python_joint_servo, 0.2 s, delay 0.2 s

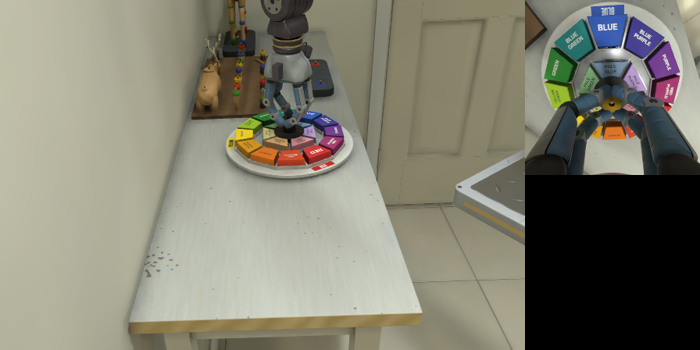R joints -10 54 94 0 32 165, 807 105 69, 0 0 -100, -91 -42 0, 0, tips 19 -7 145, 18 5 145, -18 7 145, -18 -7 146. Torso joints 520. Base. Camera 14 685 550, 71 -45 -54, -56 -83 -5
arm.servo_j([-0.175, 0.938, 1.648, 0.006, 0.554, 2.884])
arm.gripper.move(0.000)
arm.move_thumb(0.019, -0.007, 0.145)
arm.move_index(0.018, 0.005, 0.145)
arm.move_middle(-0.018, 0.007, 0.145)
arm.move_ring(-0.018, -0.007, 0.146)
torso.move(0.520)
base.move(0.000, 0.000, 0.000)

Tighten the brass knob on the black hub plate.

arm.servo_j([-0.175, 0.936, 1.649, 0.004, 0.556, 2.885])
arm.gripper.move(0.027)
arm.move_thumb(0.019, -0.022, 0.147)
arm.move_index(0.018, 0.021, 0.147)
arm.move_middle(-0.018, 0.021, 0.147)
arm.move_ring(-0.018, -0.023, 0.147)
